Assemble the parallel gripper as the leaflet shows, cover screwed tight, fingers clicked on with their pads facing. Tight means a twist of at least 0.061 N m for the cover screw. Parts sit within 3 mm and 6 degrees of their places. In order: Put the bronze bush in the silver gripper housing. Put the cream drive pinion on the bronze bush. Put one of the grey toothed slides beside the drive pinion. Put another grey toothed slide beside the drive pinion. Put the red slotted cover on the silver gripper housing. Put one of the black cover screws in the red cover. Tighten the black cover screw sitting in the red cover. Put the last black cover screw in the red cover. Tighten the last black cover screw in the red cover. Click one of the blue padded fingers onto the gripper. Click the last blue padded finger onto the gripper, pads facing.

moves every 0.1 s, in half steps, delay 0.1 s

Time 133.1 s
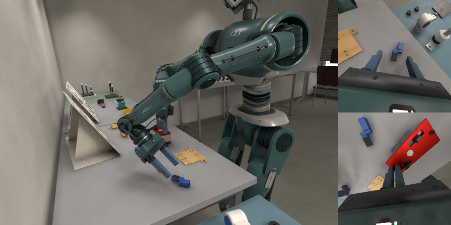C517 R488588464500600500536500593006e491530539 L495594398565572475464500407066e519514393

R500502502500620500500
R500502502500612500500e510520500
R500502502502572498500
hold
R500502502500504500500
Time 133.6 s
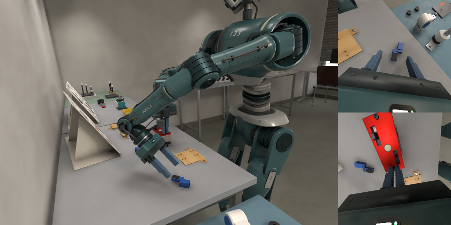C517 R488588464501600500594499534006e493535539 L495594398565572475464500407066e519514393

hold
hold
R500502502502498500510
R500502502500498500508
hold
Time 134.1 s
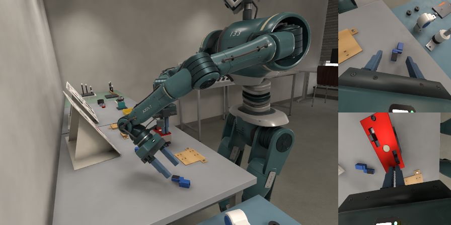C517 R488589465500600501594500533014e493535539 L495594398565572475464500407066e519514393

R498500500500500500500
R498500500500492500500
R500498500500452500500
R500498500500408500500
R500500498500386500500
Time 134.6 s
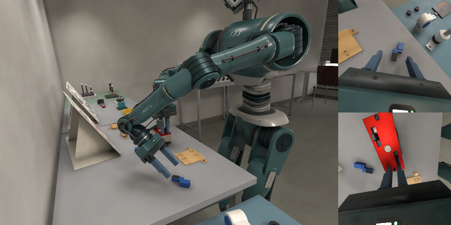C517 R488589465500600500584500554014e492533540 L495594398565572475464500407066e519514393

R500500500500382500500
R500500500500380500500
R500500500500380500500
R500500498500380500500
R502500500500380500500
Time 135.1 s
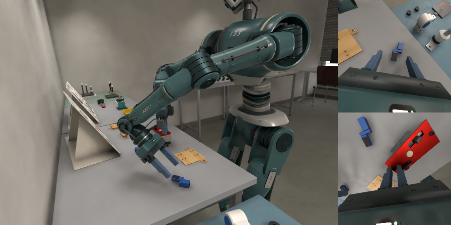C517 R488589465500600501493499600014e489526539 L495594398565572475464500407066e519514393

R500498500500380500500
R500498500500382500500
R500500498500382500500
R500500498500380500500
R500500500500380498500e492474496
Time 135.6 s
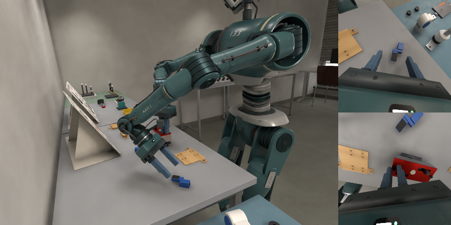C517 R488589464500600501409500540014e487521538 L495594398565572475464500407066e519514393

R500500502500380500500
R500500500500382500500
R500500500500382500500
R498500500500380500500
R500500500500380498500
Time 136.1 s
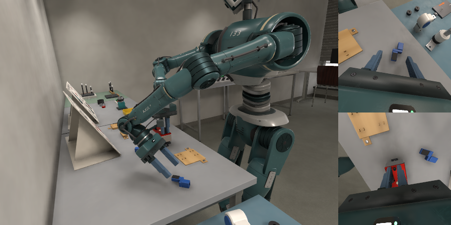C517 R488589465500600500421500438014e485515537 L495594398565572475464500407066e519514393

R500500500500382500500
R500500500500382500500
R502500500500380500500
R500498500500380500500
R500500500500380500500
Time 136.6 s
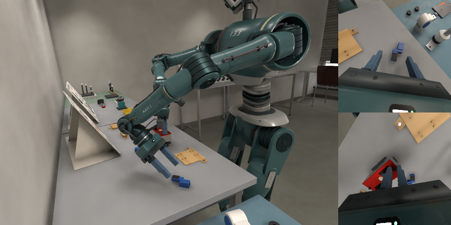C517 R488589465500600500518500402014e485512536 L495594398565572475464500407066e519514393

R500500498500382500500
R500500500500382500500
R500500500500388500500e496478492
R500500500500428500500
R500500498500472500500
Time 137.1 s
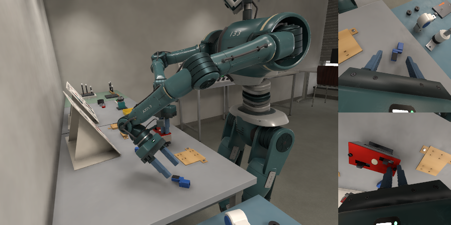C517 R488589465500600500593500464014e484507535 L495595398565572475464500407066e519514393

R500500500
hold
R500500500500500500486
hold
hold
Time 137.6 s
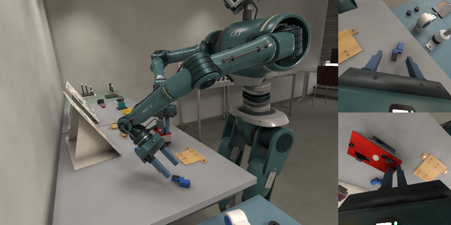C517 R488589464500600500595500469008e484507535 L495594398565572475464500407066e519514393

hold
R500500500500510500500
R500500500500550500500
R500500500500592500500
R500500500500614500500
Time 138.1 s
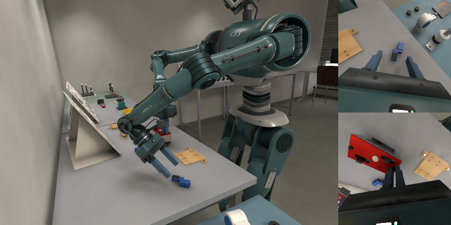C517 R488589464500600500585500447007e484509535 L495594398565572475464500407066e519514393

R500500500500618500500
R500500500500618500500
R500500500500618500500
R500500500500620500500
R500500500500620500500
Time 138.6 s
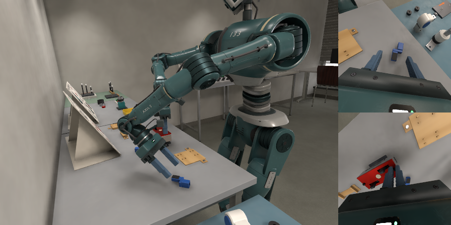C517 R488589464500600500495500400007e485513537 L495594398565572475464500407066e519514393

R500500500500620500500
R500500500500620500500
R500500500500618500500
R500500500500620500500
R500500500500620500500
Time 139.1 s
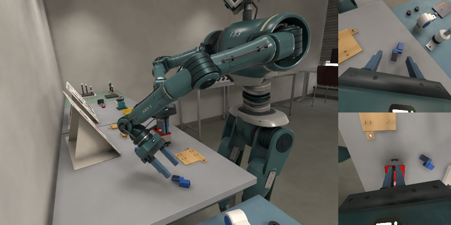C517 R488589464500600500410500457007e486518538 L495594398565572475464500407066e519514393

R500500500500620500500
R500500500500618500500
R500500500500618500500
R500500500498620500500
R500500500500620500500e506514504
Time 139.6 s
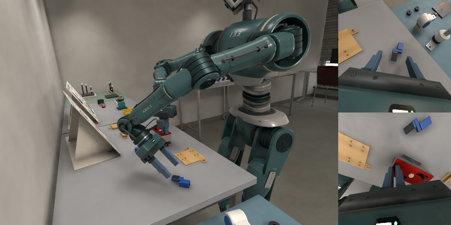C517 R488589464500600501420500560007e488523539 L495594398565572475464500407066e519514393

R500500500500620500500
R500500500500618500500
R500500500500618500500
R500500500500620500500
R500500500500620500500
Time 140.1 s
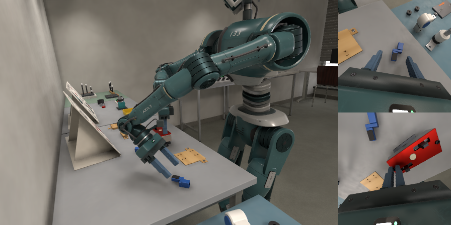C517 R488589464500600500515500599007e490529539 L495594398565572475464500407066e519514393

R500500500500618500500
R500500500500618500500
R500500500500612500500
R500500500500572500500
R500498500500528500500
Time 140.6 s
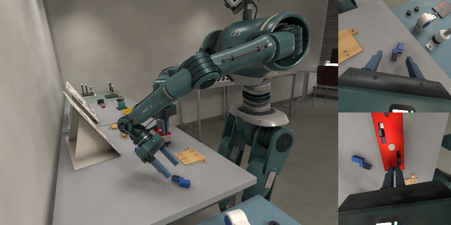C517 R488589464500600500592500538007e493535539 L495594398565572475464500407066e519514393

hold
hold
hold
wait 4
R500496500500500500510
R500496500500500500507
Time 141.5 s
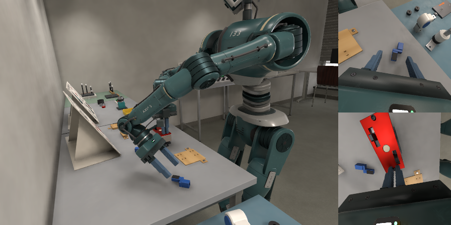C517 R488589464500600500594500534007e493535539 L495594398565572475464500407066e519514393

hold
hold
R500502500500474500500
R500502500500428500500
R498500500500394500500
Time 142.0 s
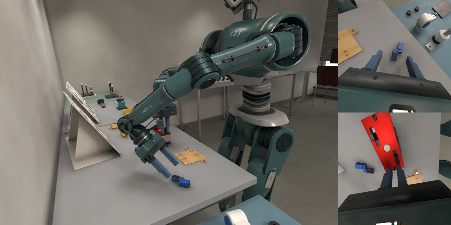C517 R488588464500600500589500546014e492534539 L495594398565572475464500407066e519514393

R500500500500382500500
R500500500500380500500e486468501
R500500500500380500500
R500500500500382500500
R500500500500382500500
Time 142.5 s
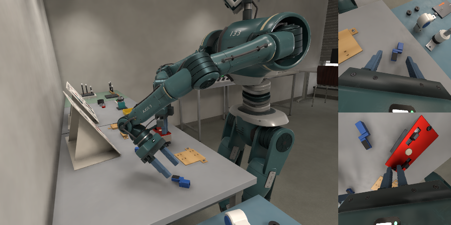C517 R488589464500600500503500600014e489526539 L495594398565572475464500407066e519514393

R500498500500380500500
R500500500500380500500
R500500500500380500500
R500500500500382500500
R502500500500382500500
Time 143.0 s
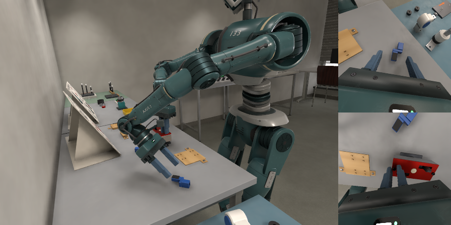C517 R488589464500600500413500550014e487521538 L495594398565572475464500407066e519514393

R500500500500380500500
R500500500500380500500
R500500500500382500500
R500500500500380500500
R500498500500380500500
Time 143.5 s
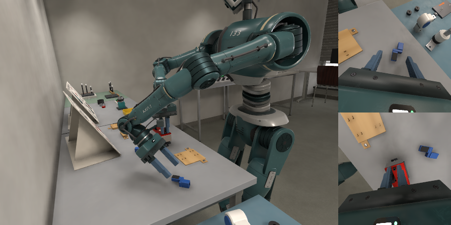C517 R488589464500600500415500447014e486516538 L495594398565572475464500407066e519514393

R500500500500382500500e494476494
R500500500500382500500
R500500500500380500500
R500500500500380500500
R500500500500380500500
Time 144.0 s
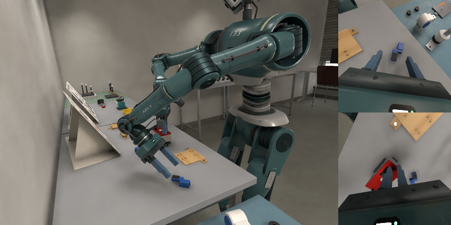C517 R488589464500600500507500400014e484511536 L495594398565572475464500407066e519514393

R500500500502382500500
R500500500502382500500
R500500500500380500500
R500500500500406500500
R500500500500452500500
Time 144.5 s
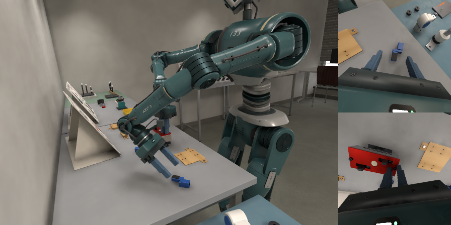C517 R488589465500600500591500458014e484508535 L495594398565572475464500407066e519514393

hold
hold
hold
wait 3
R500502500
hold
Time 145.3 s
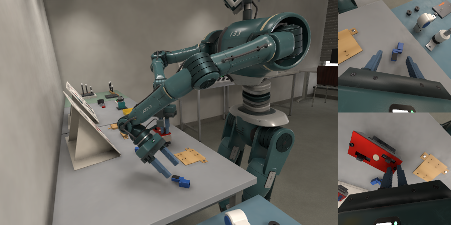C517 R488589464500600500595500468014e484508535 L495594398565572475464500407066e519514393

hold
hold
R500500500500500500486
hold
hold
hold
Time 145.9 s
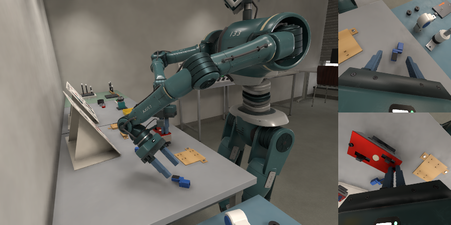C517 R488589464500600500595500469007e484508535 L495594398565572475464500407066e519514393

R500500502500526500500
R500500502500572500500
R500500502500606500500
R500500502500618500500
R500500500500618500500e502510502
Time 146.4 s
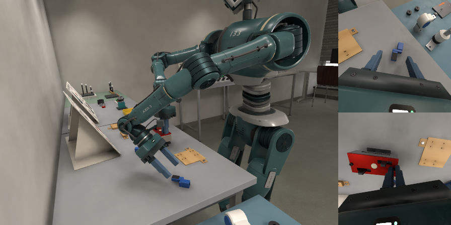C517 R488589464500600500556500417007e484511536 L495594398565572475464500407066e519514393

R500500500500618500500
R500500500500618500500
R500500500500620500500
R500500500500620500500
R500500500500620498500
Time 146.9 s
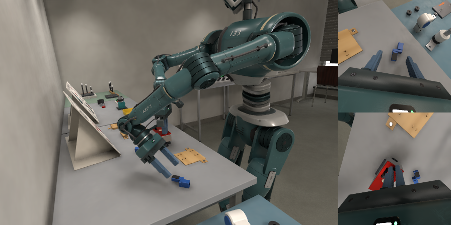C517 R488589464500600500453500412007e485514537 L495594398565572475464500407066e519514393

R500500500500618500500
R500500500500618500500
R500500500500620500500e504514504
R500500500500620500500
R500500500500618500500
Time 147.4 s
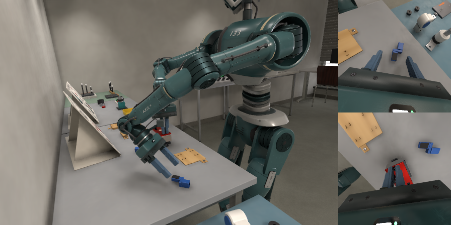C517 R488589464501600501400501500007e486519538 L495594398565572475464500407066e519514393

R500500500500620500500
R500500500500620500500
R500500500500620500500
R498500500500618500500
R498500500500618500500
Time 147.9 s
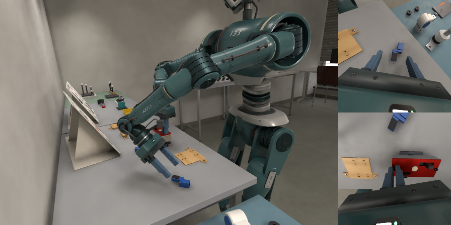C517 R488589464501600500453500588007e489525539 L495594398565572475464500407066e519514393

R498500500500620500500e506516502
R498500500500620502500
R500500500500618502500
R500500500500618500500
R500500500500620500500
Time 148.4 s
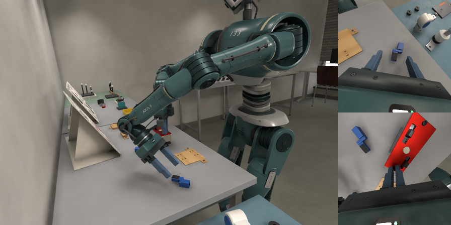C517 R488589464500600500564500577007e491531539 L495594398565572475464500407066e519514393

R500500500500620500500
R498500500500594500500
R498500500500548500500
hold
hold
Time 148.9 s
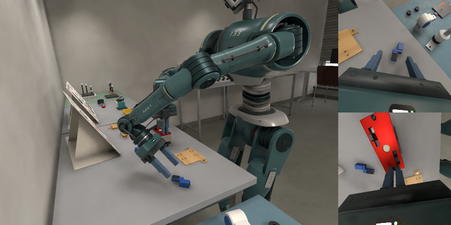C517 R488589464500600500594500533007e493535539 L495594398565572475464500407066e519514393

R500500500500500500510
R500500500500500500507
R500500500
hold
R500500500500490500500
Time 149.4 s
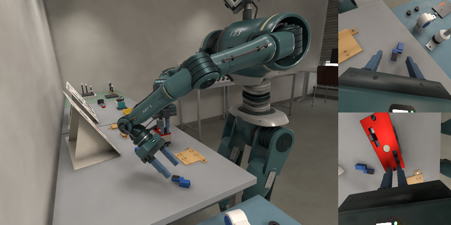C517 R488589464500600500594500533014e493535539 L495594398565572475464500407066e519514393

R500500500500452500500
R500498500500408500500
R500500500500386500500
R500500500500382500500
R500500500500380500500
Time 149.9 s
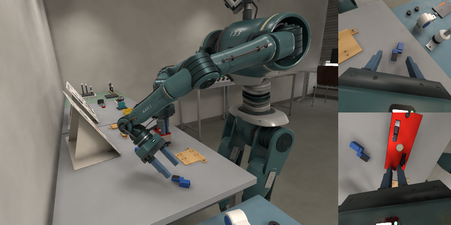C517 R488589464500600500545500589014e491530539 L495594398565572475464500407066e519514393

R500498500500380500500
R500500500500380500500
R502500500500382500500e488470499
R500500500500382500500
R500500500500380500500
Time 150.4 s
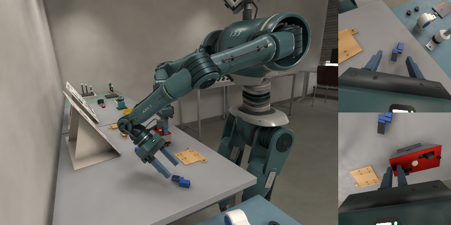C517 R488589464500600500434500575014e488523539 L495594398565572475464500407066e519514393

R500500500500380500500
R500500500500382500500
R500500500500382500500
R500500500500380500500
R500498500500380500500
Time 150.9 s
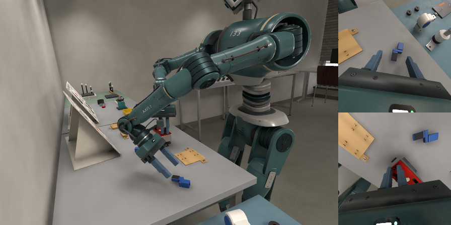C517 R488589464500600500401500488014e486518538 L495594398565572475464500407066e519514393

R500500500500380500500
R500500500500382500500
R500500500500382500500
R500500500500380500500
R500500500500380500500
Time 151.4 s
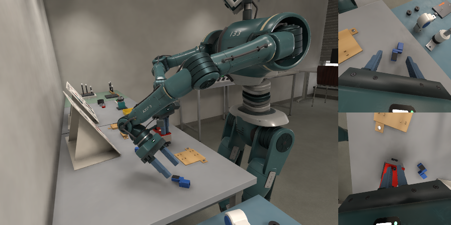C517 R488589464500600500464500407014e485514537 L495594398565572475464500407066e519514393

R500500500500380500500
R500500500500380500500
R500500500500380500500e496478492
R500500500500382500500
R500500500500382500500
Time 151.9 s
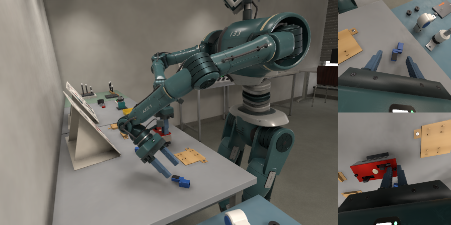C517 R488589464500600500566499425014e484509536 L495594398565572475464500407066e519514393

R500500500502390500500
R500500500500428500500
R500500500500472500500
hold
hold
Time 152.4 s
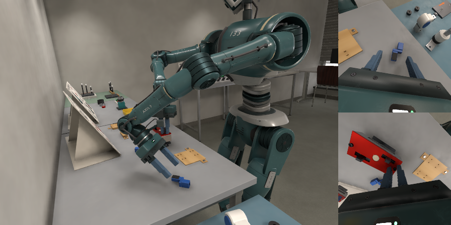C517 R488589465501600500595500469014e484508535 L495594398565572475464500407066e519514393

R500500500500500500486
hold
hold
hold
R500500500500510500500
R500500500500550500500
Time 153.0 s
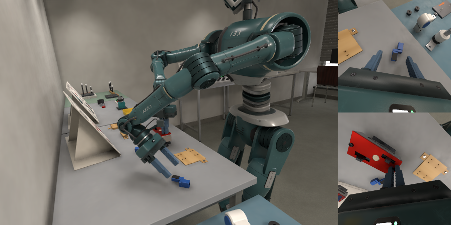C517 R488589465501600500595500468006e484508535 L495594398565572475464500407066e519514393

R500500500500592500500
R500500500500612500500
R498500500500618500500
R498500500500620500500
R498500500500620500500
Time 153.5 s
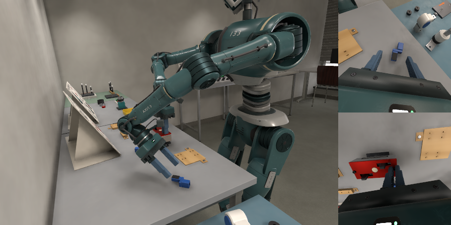C517 R488589464500600500537500407006e485511536 L495594398565572475464500407066e519514393

R500500500500618500500
R500500500500620500500
R498500500500620500500e502510504
R498500500500620500500
R498500502500618500500
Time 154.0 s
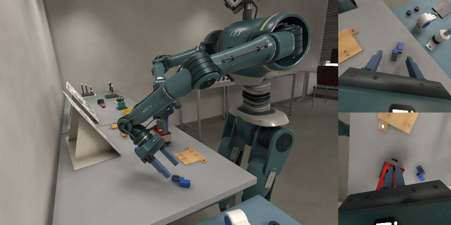C517 R488589464501600500435501424006e485515537 L495594398565572475464500407066e519514393

R500500502500618500500
R500500502500620500500
R500500500500620500500
R500500500502620500500
R500500500502620500500
